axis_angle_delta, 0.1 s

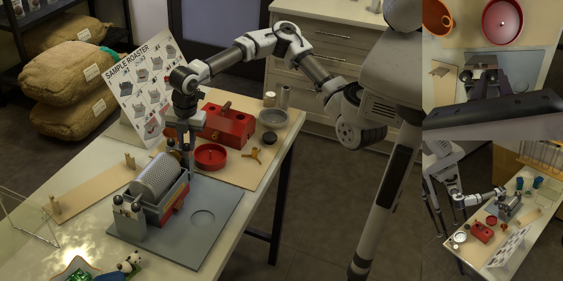R 681 198 144, 0 1 -100, -95 -32 0, 24. Base. Camera 73 991 947, 43 -66 -62, -84 -55 0

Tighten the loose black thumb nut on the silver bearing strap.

position: 0.0 0.0 0.1; rotation: 0.00 0.00 -1.00 16.5; gripper: 3.9
base: 0.0 0.0 0.0
